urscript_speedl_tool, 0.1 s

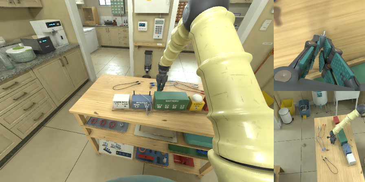R 208 571 747, 2 100 2, 75 0 -66, 11. Base. Camera 631, 0 62 78, 100 0 0

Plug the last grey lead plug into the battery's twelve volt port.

speedl(in_tool([-0.068, -0.010, -0.159, 0.01, -0.03, -0.18]), a=5)
rq_move(255)
set_base([0.000, 0.000, 0.00])
